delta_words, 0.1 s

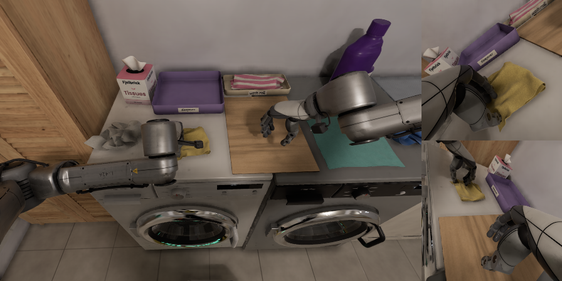R 194 457 411, 0 100 0, -71 0 70, 39, tips 14 23 134, 25 79 135, 6 78 136, -11 79 131. L -107 531 430, -1 100 9, 8 9 -99, 29, tips 15 -28 134, 25 -73 135, 6 -74 136, -11 -74 132. Base. Head 0 49. Camera 550, 0 75 66, 100 0 0

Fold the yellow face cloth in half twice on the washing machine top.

R right 0 close 1t500500500i500500500m500500500r500500500 L down 4 open 1t500500500 B500500500
